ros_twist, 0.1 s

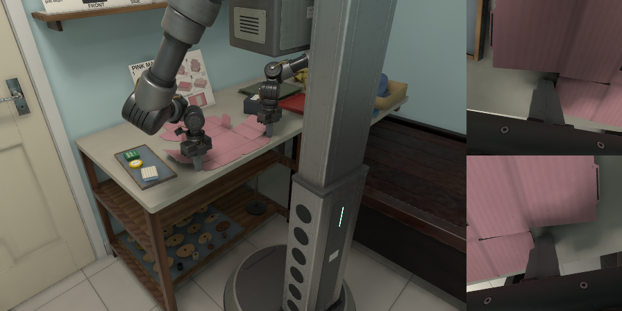R 357 -193 12, 0 -1 -100, 7 -100 1, 0. L 329 198 12, 1 1 -100, 7 -100 -1, 0. Base. Camera -575 685 676, 69 -50 -52, -60 -80 -3

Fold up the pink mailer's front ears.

right_twist: {linear: {x: 0.000, y: 0.000, z: 0.000}, angular: {x: 0.00, y: 0.00, z: 0.00}}
right_gripper: {position: 0.000}
left_twist: {linear: {x: 0.000, y: 0.000, z: 0.000}, angular: {x: 0.00, y: 0.00, z: 0.00}}
left_gripper: {position: 0.005}
cmd_vel: {linear: {x: 0.001, y: 0.000}, angular: {z: 0.01}}
